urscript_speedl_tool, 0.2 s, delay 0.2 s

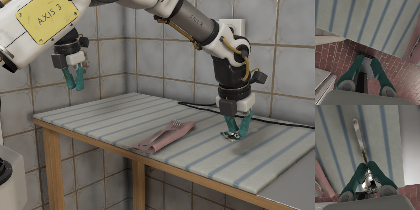R 183 252 770, 18 95 23, 78 0 -63, 4. L -227 180 958, 12 98 16, 81 0 -58, 16. Camera 320, 0 24 97, 100 1 0

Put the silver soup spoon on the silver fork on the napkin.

speedl(in_tool([-0.007, -0.214, 0.000, 0.03, 0.02, -0.13]), a=5) # right
rq_move(255) # right
speedl(in_tool([0.000, 0.000, 0.000, 0.00, 0.00, 0.00]), a=5) # left
rq_move(197) # left
